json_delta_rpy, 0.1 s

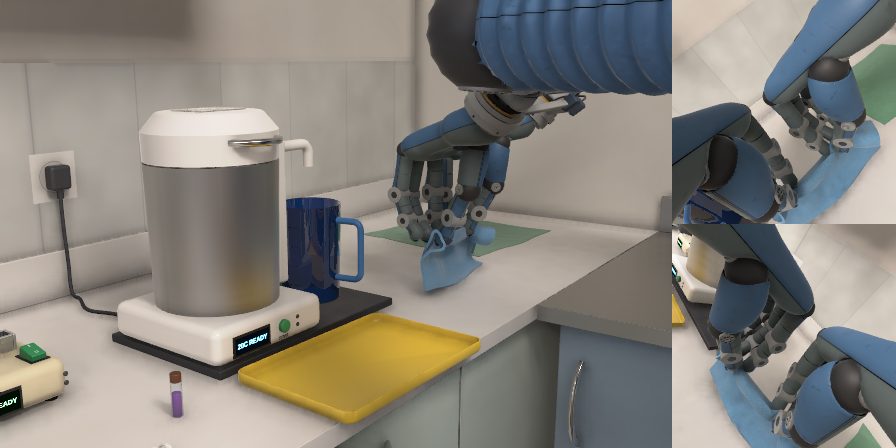R 783 -431 98, 11 6 -99, 83 54 13, 0, tips 26 61 198, 38 86 200, 7 84 199, -22 81 194. L 761 -321 110, 13 -1 -99, -98 17 -13, 0, tips 29 -62 198, 38 -87 201, 7 -82 199, -22 -80 193. Camera 145 712 371, 61 -76 -21, -78 -63 -1

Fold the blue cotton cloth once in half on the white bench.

{"right": {"position": {"x": -3.6, "y": -0.3, "z": -3.2}}, "left": {"position": {"x": -2.7, "y": -1.2, "z": -2.0}}}
